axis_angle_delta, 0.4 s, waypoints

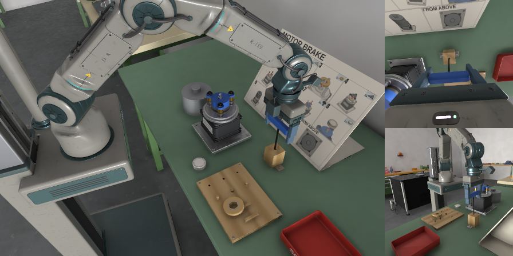R 610 -176 147, 0 1 -100, 16 -99 -1, 84. Base. Camera 247 -672 737, 15 70 -70, 95 -29 -8

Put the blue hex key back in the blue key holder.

position: 0.0 0.0 -2.8; rotation: 0.60 0.78 0.18 0.1; gripper: 7.4
base: 0.0 0.0 0.0
